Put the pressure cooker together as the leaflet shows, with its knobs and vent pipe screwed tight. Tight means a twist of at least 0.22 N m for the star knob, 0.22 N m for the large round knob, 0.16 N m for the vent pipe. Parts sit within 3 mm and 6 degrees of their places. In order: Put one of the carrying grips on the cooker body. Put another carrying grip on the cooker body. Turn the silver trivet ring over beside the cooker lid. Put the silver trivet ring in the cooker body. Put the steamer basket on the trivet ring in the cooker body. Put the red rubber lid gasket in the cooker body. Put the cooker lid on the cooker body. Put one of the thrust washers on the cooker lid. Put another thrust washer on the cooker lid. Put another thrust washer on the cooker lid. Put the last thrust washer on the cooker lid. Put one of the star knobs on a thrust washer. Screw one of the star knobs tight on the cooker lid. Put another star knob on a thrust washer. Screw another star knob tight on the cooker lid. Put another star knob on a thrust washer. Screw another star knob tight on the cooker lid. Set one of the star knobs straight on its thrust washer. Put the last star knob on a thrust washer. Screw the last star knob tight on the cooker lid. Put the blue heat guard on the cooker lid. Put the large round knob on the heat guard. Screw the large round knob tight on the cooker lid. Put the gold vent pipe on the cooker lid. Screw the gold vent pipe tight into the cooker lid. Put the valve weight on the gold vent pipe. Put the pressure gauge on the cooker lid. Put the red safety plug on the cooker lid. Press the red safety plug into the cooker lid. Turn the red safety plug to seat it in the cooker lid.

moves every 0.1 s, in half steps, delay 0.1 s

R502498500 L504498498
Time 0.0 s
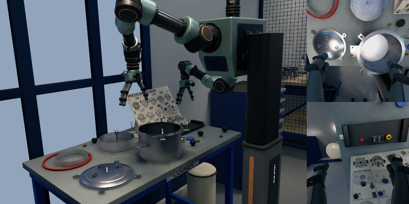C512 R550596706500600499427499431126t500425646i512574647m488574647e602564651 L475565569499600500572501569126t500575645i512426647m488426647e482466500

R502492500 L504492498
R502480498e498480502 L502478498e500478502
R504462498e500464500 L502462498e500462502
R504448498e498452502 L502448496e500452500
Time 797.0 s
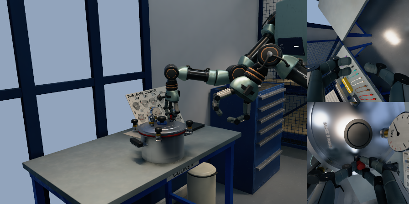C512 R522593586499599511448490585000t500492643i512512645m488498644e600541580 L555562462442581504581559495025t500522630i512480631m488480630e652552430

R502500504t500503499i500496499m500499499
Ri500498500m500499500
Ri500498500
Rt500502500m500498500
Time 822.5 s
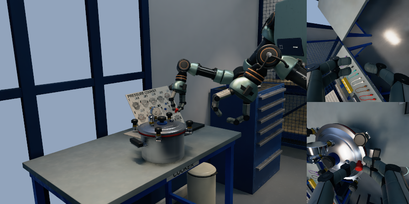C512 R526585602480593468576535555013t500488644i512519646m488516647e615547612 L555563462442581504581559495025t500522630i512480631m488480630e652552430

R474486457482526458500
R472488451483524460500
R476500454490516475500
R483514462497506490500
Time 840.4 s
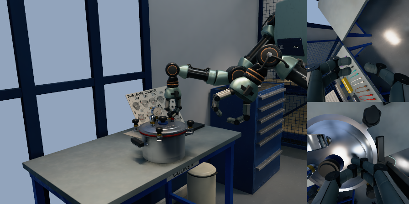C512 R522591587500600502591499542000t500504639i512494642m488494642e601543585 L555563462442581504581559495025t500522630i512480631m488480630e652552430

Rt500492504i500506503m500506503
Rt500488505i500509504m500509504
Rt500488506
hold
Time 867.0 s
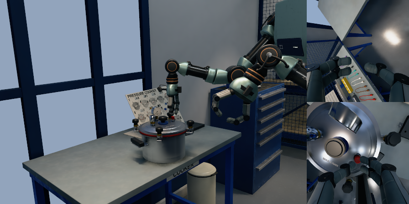C512 R522586587499600501539499592010t500485646i512513647m488513646e600542585 L555563462442581504581559495025t500522630i512480631m488480630e652552430

R506502521
R505506512
R504508504
R504510502
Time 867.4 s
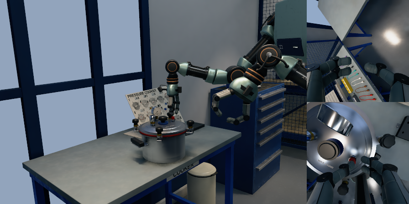C512 R523588590499600501539499592013t500484646i512515647m488515646e601543587 L555563462442581504581559495025t500522630i512480631m488480630e652552430

R504510502
R504510500
R504512500
R504512502
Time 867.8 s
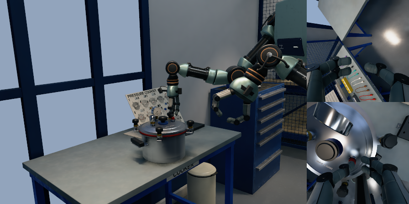C512 R523589590498600501539500592013t500485645i512515647m488515646e601543588 L555563462442581504581559495025t500522630i512480631m488480630e652552430

R504512504
R504512504
hold
R506506505
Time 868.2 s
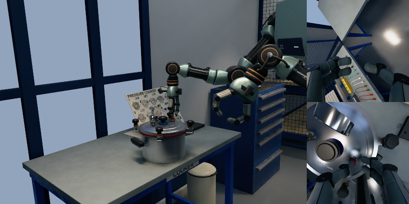C512 R522590590498600501539500592013t500485645i512515647m488515646e601543588 L555563462442581504581559495025t500522630i512480631m488480630e652552430

R506500505t500499501
R506490505
R504480504
R502472502
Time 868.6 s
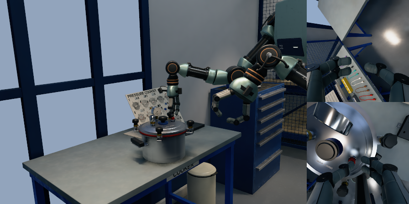C512 R523588590499600501539499592014t500484646i512515647m488515646e601543588 L554563462442581504581559495025t500522630i512480631m488480630e652552430

R502472500
R502482498
hold
R502496500
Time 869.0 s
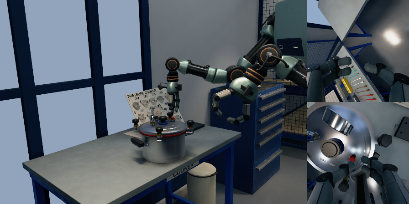C512 R523584590499600501539499592014t500484646i512515647m488515646e601542588 L555562462442581504581559495025t500522630i512480631m488480630e652552430

hold
R502496502t500496500i500504500m500504500
R506480501t500488500i500513500m500512500
R514464503498496502500t500480500i500520500m500520500
R531456509495480514500t500477500i500524500m500524500
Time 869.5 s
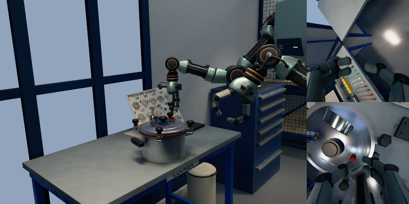C512 R523583590499600501539499592022t500479646i512519647m488519647e600542588 L554563462442581504581559495025t500522630i512480631m488480630e652552430

R549458514492462525500
R557468515496448526500
R551478515506442523500
R539486512517440516500
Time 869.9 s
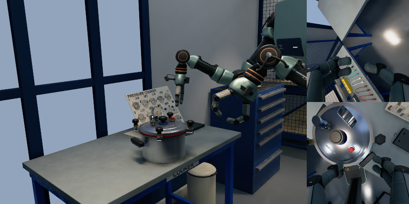C512 R531574592485599496516506599067t500458646i512541647m488542647e611550592 L555563462442581504581559495025t500522630i512480631m488480630e652552430

R533488509523440510500
R532488507523440510500
R533488509519442514500
R537488511518440518500
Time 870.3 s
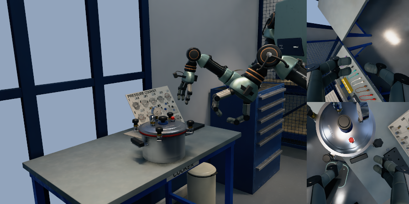C512 R538572595476597501473492596069t500457646i512543647m488543647e620554592 L554563462442581504581558495025t500522630i512480631m488480630e652552430

R537488509518442520500
R535488509520442518500
R533486509524442518500
R533486509526444518500
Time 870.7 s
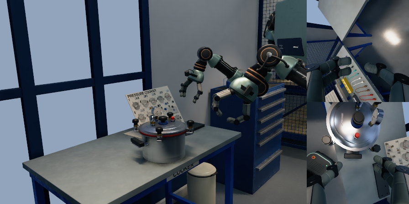C512 R545570597462593501438474574069t500457646i512543647m488543647e632558596 L555562462442581504581559495025t500522630i512480631m488480630e652552430

R535486509526446518500
R539484512529448517500
R543484512529448517500
R541484512527456514500
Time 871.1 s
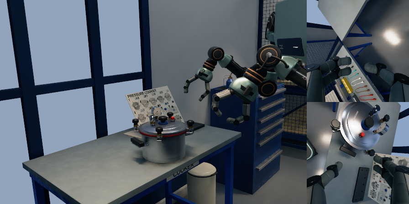C512 R552567599450586502420453537069t500457646i512543647m488543646e646560604 L554563462442581504581558495025t500522630i512480631m488480630e652552430

R539484512523466512500
R533486511513480507500
R529488509506490505500
R518494506502496502500
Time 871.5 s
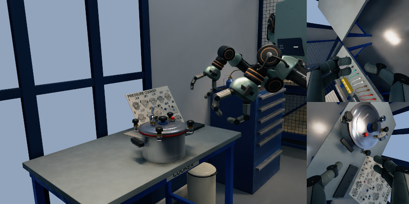C512 R559563602442581502419442507069t500457646i512543647m488543646e658555617 L555562462442581504581559495025t500522630i512480631m488480630e652552430

hold
R502498498
hold
hold
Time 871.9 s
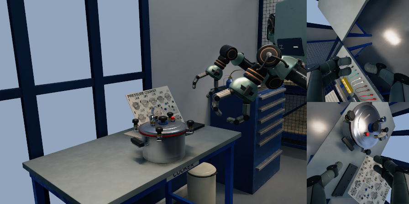C512 R561563603441581501419441505069t500457646i512543647m488543646e661553623 L555563462442581504581559495025t500522630i512480631m488480630e652552430

hold
hold
hold
hold
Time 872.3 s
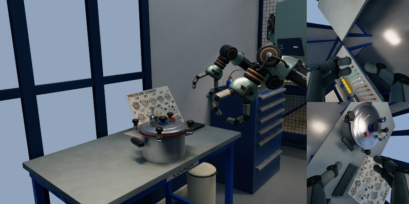C512 R561563603441581501419441505069t500457646i512543647m488543646e661553622 L555563462442581504581559495025t500522630i512480631m488480630e652552430

hold
hold
hold
hold
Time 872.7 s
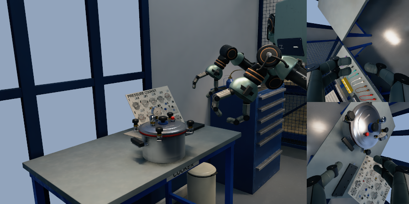C512 R561563603441581501419441505069t500457646i512543647m488543646e661553622 L555563462442581504581559495025t500522630i512480631m488480630e652552430

done
